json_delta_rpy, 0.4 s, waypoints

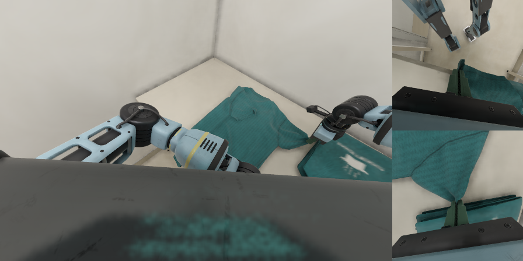R 444 -480 863, 4 -13 -99, 74 -66 11, 3. L 180 -105 826, -17 2 -98, 67 74 -11, 3. Base. Camera 142 5 1372, 53 4 -85, 7 -100 0

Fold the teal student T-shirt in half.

{"right": {"position": {"x": 5.7, "y": 7.9, "z": 10.1}, "rotation": {"roll": -0.6, "pitch": -1.4, "yaw": 0.0}, "grip": 0.05}, "left": {"position": {"x": 1.3, "y": 1.5, "z": 5.2}, "rotation": {"roll": 0.3, "pitch": -0.2, "yaw": 0.0}}, "base": {"forward": 0.1, "left": 0.1, "turn_left": 0.0}}
